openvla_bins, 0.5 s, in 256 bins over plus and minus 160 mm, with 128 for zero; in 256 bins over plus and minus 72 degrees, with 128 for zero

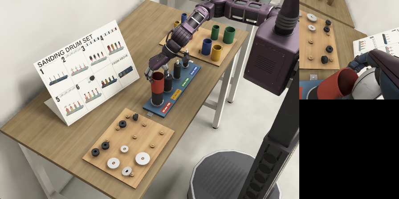R 32 -89 1345, 1 67 75, -95 24 -21, 49, tips 13 8 105, 20 69 105, 5 69 106, -8 35 49, -18 34 44. Base. Camera 1107, 0 -67 -74

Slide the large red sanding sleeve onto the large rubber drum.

128 133 133 128 128 128 103 128 133 127 128 125 128 128 125 127 128 129 127 128 129 127 128 128 128
